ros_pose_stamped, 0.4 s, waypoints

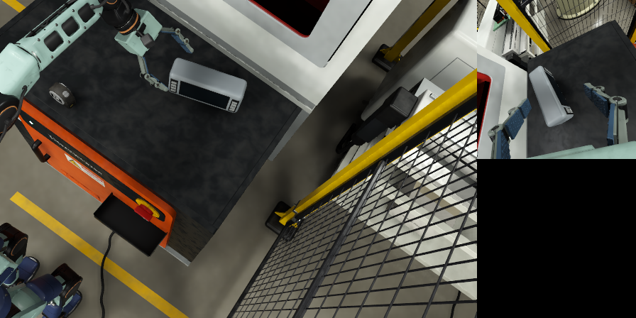R 734 -128 1174, 26 -61 -75, -96 -7 -28, 116. Camera 188 -460 2194, 39 4 -92, 55 -81 20
pose: {position: {x: 0.7338, y: -0.1276, z: 1.1736}, orientation: {x: 0.652, y: -0.670, z: 0.331, w: 0.128}}
gripper: {position: 0.1155}

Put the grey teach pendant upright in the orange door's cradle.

pose: {position: {x: 0.8112, y: -0.1370, z: 1.1211}, orientation: {x: 0.737, y: -0.507, z: 0.381, w: 0.233}}
gripper: {position: 0.1121}
